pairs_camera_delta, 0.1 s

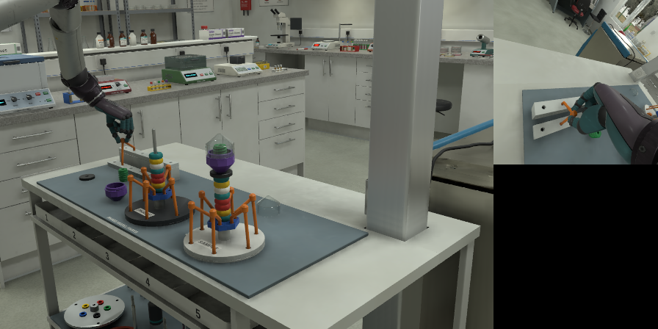R -386 -79 1619, 3 93 36, 100 -5 4, 1, tips 15 36 124, 16 60 125, 6 44 72, -10 40 63, -21 39 57. Base. Camera 486, -3 -96 -29

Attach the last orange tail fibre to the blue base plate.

position x=+0 y=+0 z=+0 grip=-1 thumb thumb_x=+1 thumb_y=+10 thumb_z=-3 index index_x=+1 index_y=-10 index_z=-4 middle middle_x=+0 middle_y=+0 middle_z=-3 ring ring_x=+0 ring_y=+0 ring_z=-3 little little_x=+0 little_y=+0 little_z=-2 | base forward=+0 left=+0 turn_left=+0.0
